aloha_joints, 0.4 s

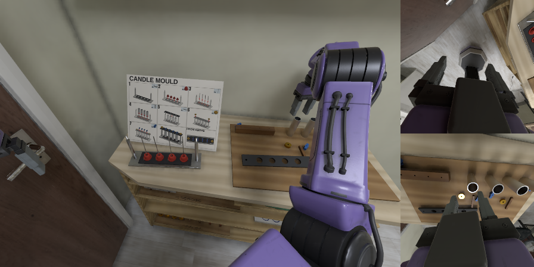R joints 144 35 -54 61 38 -86 -14, 363 -723 1006, 0 1 -100, -43 -90 -1, 48. L joints 158 14 23 90 5 -90 49, 511 185 1106, 0 0 -100, 0 -100 0, 94. Torso joints 705. Base. Head -34 43. Camera 119 -47 1426, 60 -41 -69, -56 -83 0
[2.755, 0.243, 0.401, 1.564, 0.088, -1.564, 0.861, 1.00, 2.510, 0.609, -0.943, 1.064, 0.657, -1.505, -0.246, 0.51, 0.705, 0.000, 0.000, 0.000, -0.595, 0.757]

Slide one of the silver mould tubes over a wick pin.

[2.754, 0.243, 0.401, 1.563, 0.089, -1.565, 0.862, 1.00, 2.442, 0.700, -0.917, 0.934, 0.673, -1.531, -0.192, 0.53, 0.705, 0.000, 0.000, 0.000, -0.594, 0.757]
